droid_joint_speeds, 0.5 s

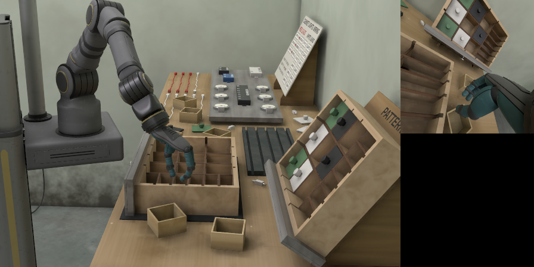R joints 63 34 -22 88 53 36 -66, 226 -519 115, 0 -1 -100, 65 -76 1, 20, tips 13 23 105, 17 56 105, 4 55 105. Torso joints 529. Base. Camera -85 -1601 593, 30 90 -32, 95 -31 1

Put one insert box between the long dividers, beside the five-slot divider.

[-0.22, 0.30, -0.34, -0.23, -0.13, -0.17, 0.86, 0.75, 0.000, 0.000, 0.000, 0.000, 0.000, 0.000, 0.000, 0.000, 0.000, 0.000, 0.000, 0.000, 0.000]
